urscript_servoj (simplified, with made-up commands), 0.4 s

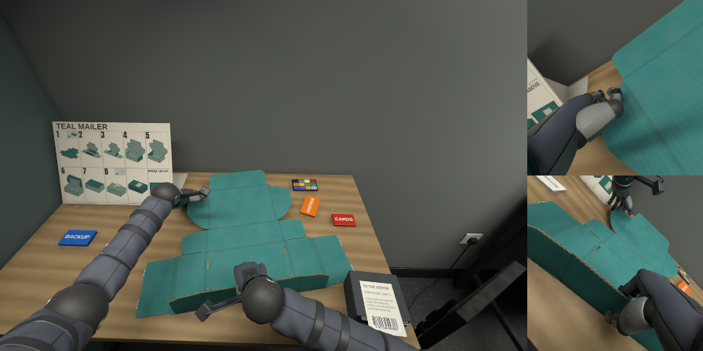R joints 26 12 -66 110 1 -85 53, 412 58 895, 0 2 -100, 96 30 0, 0, tips 16 35 124, 22 50 126, 4 49 125, -13 47 121, -28 88 110. L joints 41 20 -28 57 21 -54 26, 706 271 868, 2 -7 -100, -98 -18 0, 0, tips 53 -89 73, 23 -81 105, 4 -84 111, -13 -78 106, -32 -68 91. Torso joints 801. Base. Camera 135 2 1522, 77 2 -64, 3 -100 0
right: servoj([0.4586, 0.2126, -1.1583, 1.9180, 0.0101, -1.4798, 0.9297])
right: rq_move(255)
right: set_thumb([0.016, 0.035, 0.124])
right: set_index([0.022, 0.050, 0.126])
right: set_middle([0.004, 0.049, 0.125])
right: set_ring([-0.013, 0.047, 0.121])
right: set_little([-0.028, 0.088, 0.110])
left: servoj([0.7207, 0.3460, -0.4874, 0.9917, 0.3681, -0.9444, 0.4489])
left: rq_move(255)
left: set_thumb([0.053, -0.089, 0.073])
left: set_index([0.023, -0.081, 0.105])
left: set_middle([0.004, -0.084, 0.111])
left: set_ring([-0.013, -0.078, 0.106])
left: set_little([-0.032, -0.068, 0.091])
set_torso([0.801])
set_base([0.000, 0.000, 0.0000])

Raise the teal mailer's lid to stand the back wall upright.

right: servoj([0.4557, 0.2147, -1.1604, 1.9181, 0.0138, -1.4897, 0.9265])
right: rq_move(198)
right: set_thumb([0.015, 0.021, 0.124])
right: set_index([0.020, 0.068, 0.126])
right: set_middle([0.004, 0.065, 0.125])
right: set_ring([-0.014, 0.065, 0.122])
right: set_little([-0.028, 0.098, 0.106])
left: servoj([0.7190, 0.3470, -0.4874, 0.9950, 0.3677, -0.9443, 0.4494])
